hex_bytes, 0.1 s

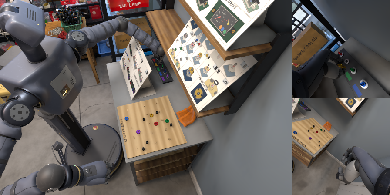R -178 730 164, 0 100 0, 93 0 37, 11, tips 17 28 107, 17 66 108, 6 43 74, -10 40 66, -21 39 60. L 108 995 1075, 2 100 -1, 9 -1 -100, 4, tips 15 -37 124, 24 -56 126, 6 -55 125, -10 -42 56, -22 -42 51. Base. Camera 1082, -1 81 58, 100 1 0

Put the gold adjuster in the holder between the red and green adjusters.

800800800800800800E0F80080080080080080080080080080080080080080080082477885C8027EE74FFFF800800800800800800800800800800800800800800800800800800
